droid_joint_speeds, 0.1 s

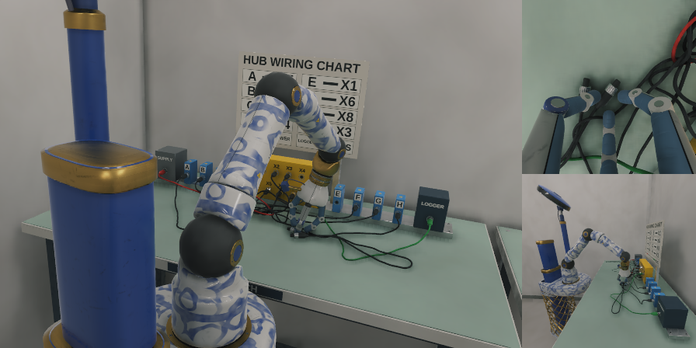R joints -7 38 -9 89 24 60 -29, 559 75 20, -7 25 -96, 96 27 0, 28, tips 0 -22 147, 19 11 146, -19 11 147. Torso joints 472. Base. Camera -485 -437 545, 81 51 -31, 55 -83 6

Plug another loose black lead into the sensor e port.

[0.01, 0.01, 0.00, -0.01, 0.00, 0.00, -0.01, 0.79, 0.000, 0.000, 0.000, 0.000, 0.000, 0.000, 0.000, 0.000, 0.000, 0.000, 0.000, 0.000, 0.00]
